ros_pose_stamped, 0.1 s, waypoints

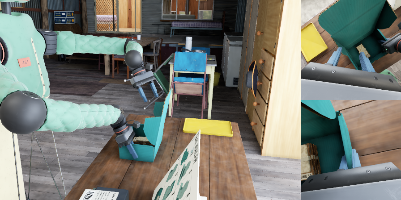R 696 -76 27, 46 1 -89, 4 -100 0, 9. L 715 127 238, 48 -19 -86, -67 -71 -22, 55. Base. Camera 1018 -1161 646, -22 93 -30, 97 23 1
right_pose: {position: {x: 0.6958, y: -0.0761, z: 0.0274}, orientation: {x: -0.971, y: -0.018, z: -0.239, w: 0.002}}
right_gripper: {position: 0.0090}
left_pose: {position: {x: 0.7149, y: 0.1269, z: 0.2383}, orientation: {x: -0.885, y: 0.381, z: -0.269, w: 0.007}}
left_gripper: {position: 0.0552}
base: {forward: 0.0000, left: 0.0000, turn_left: 0.000}

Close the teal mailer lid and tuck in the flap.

right_pose: {position: {x: 0.6956, y: -0.0751, z: 0.0261}, orientation: {x: -0.971, y: -0.022, z: -0.239, w: 0.003}}
right_gripper: {position: 0.0000}
left_pose: {position: {x: 0.7234, y: 0.1152, z: 0.2557}, orientation: {x: -0.857, y: 0.449, z: -0.249, w: 0.043}}
left_gripper: {position: 0.0592}
base: {forward: 0.0001, left: -0.0001, turn_left: 0.000}
